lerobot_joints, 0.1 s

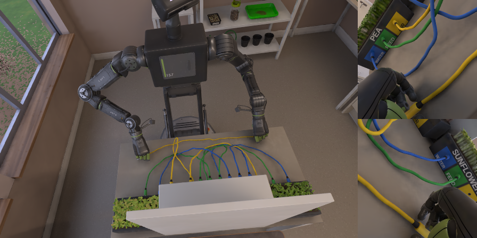R joints 10 63 -53 125 5 -51 47, 366 -248 -3, 14 -16 -98, 92 39 7, 12, tips 17 28 106, 17 66 108, 6 43 74, -10 40 66, -22 39 60. L joints -32 31 18 121 30 -52 -7, 324 393 -3, 9 18 -98, -99 14 -6, 11, tips 17 -28 106, 17 -66 108, 6 -43 74, -10 -41 66, -22 -39 60. Torso joints 461. Base. Camera 830 13 1035, -55 -4 -83, 7 99 -10
{"right_j1.pos": 10.2, "right_j2.pos": 63.4, "right_j3.pos": -52.9, "right_j4.pos": 124.6, "right_j5.pos": 5.3, "right_j6.pos": -50.8, "right_j7.pos": 47.1, "right_grip.pos": 12, "right_thumb_x.pos": 16.7, "right_thumb_y.pos": 28.0, "right_thumb_z.pos": 105.9, "right_index_x.pos": 17.3, "right_index_y.pos": 66.4, "right_index_z.pos": 108.0, "right_middle_x.pos": 6.4, "right_middle_y.pos": 43.4, "right_middle_z.pos": 74.2, "right_ring_x.pos": -10.1, "right_ring_y.pos": 39.9, "right_ring_z.pos": 65.7, "right_little_x.pos": -21.6, "right_little_y.pos": 39.3, "right_little_z.pos": 60.0, "left_j1.pos": -32.2, "left_j2.pos": 30.7, "left_j3.pos": 18.4, "left_j4.pos": 121.4, "left_j5.pos": 29.5, "left_j6.pos": -52.2, "left_j7.pos": -7.4, "left_grip.pos": 12, "left_thumb_x.pos": 17.4, "left_thumb_y.pos": -28.2, "left_thumb_z.pos": 105.6, "left_index_x.pos": 17.3, "left_index_y.pos": -66.1, "left_index_z.pos": 108.0, "left_middle_x.pos": 6.3, "left_middle_y.pos": -43.1, "left_middle_z.pos": 74.1, "left_ring_x.pos": -10.0, "left_ring_y.pos": -40.5, "left_ring_z.pos": 65.8, "left_little_x.pos": -21.7, "left_little_y.pos": -38.7, "left_little_z.pos": 59.9, "t1.pos": 461.4, "forward.pos": 0.0, "left.pos": 0.0, "turn_left.pos": 0.0}

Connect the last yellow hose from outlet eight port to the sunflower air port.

{"right_j1.pos": 10.1, "right_j2.pos": 63.3, "right_j3.pos": -53.0, "right_j4.pos": 124.3, "right_j5.pos": 5.1, "right_j6.pos": -50.7, "right_j7.pos": 47.1, "right_grip.pos": 8, "right_thumb_x.pos": 17.5, "right_thumb_y.pos": 31.0, "right_thumb_z.pos": 106.8, "right_index_x.pos": 18.3, "right_index_y.pos": 61.4, "right_index_z.pos": 108.0, "right_middle_x.pos": 6.4, "right_middle_y.pos": 42.9, "right_middle_z.pos": 73.9, "right_ring_x.pos": -10.1, "right_ring_y.pos": 39.9, "right_ring_z.pos": 65.7, "right_little_x.pos": -21.4, "right_little_y.pos": 39.3, "right_little_z.pos": 60.1, "left_j1.pos": -32.2, "left_j2.pos": 30.6, "left_j3.pos": 18.3, "left_j4.pos": 121.1, "left_j5.pos": 29.5, "left_j6.pos": -52.0, "left_j7.pos": -7.5, "left_grip.pos": 7, "left_thumb_x.pos": 17.3, "left_thumb_y.pos": -32.2, "left_thumb_z.pos": 106.6, "left_index_x.pos": 18.3, "left_index_y.pos": -61.1, "left_index_z.pos": 108.0, "left_middle_x.pos": 6.3, "left_middle_y.pos": -43.1, "left_middle_z.pos": 74.7, "left_ring_x.pos": -10.0, "left_ring_y.pos": -40.6, "left_ring_z.pos": 65.2, "left_little_x.pos": -21.5, "left_little_y.pos": -38.6, "left_little_z.pos": 59.9, "t1.pos": 461.1, "forward.pos": -0.1, "left.pos": 0.0, "turn_left.pos": 0.0}
